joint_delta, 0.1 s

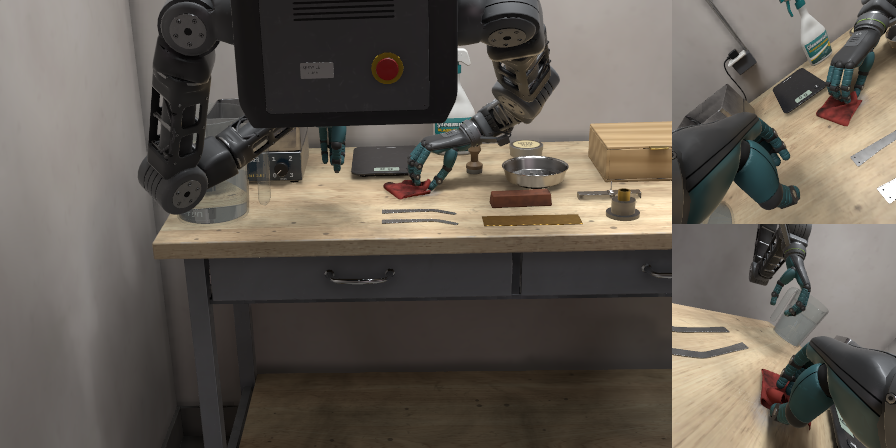R joints 51 17 -51 29 112 -87 -112, 557 -135 926, -12 42 -90, -23 87 44, 21, tips 15 29 125, 21 65 126, 4 64 126, -12 66 122. L joints 13 19 -46 123 -5 -93 49, 424 52 1019, -1 0 -100, -100 -1 1, 36, tips 15 -21 124, 21 -72 125, 4 -73 125, -13 -72 121. Torso joints 515. Base. Camera -1494 -72 1622, 93 6 -36, 5 -100 -4

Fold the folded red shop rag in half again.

R504498500492499496497491t500504500i500494500m500494500r500495500 L500500500500500500500499t500500500m500499500r500500500 B500500500
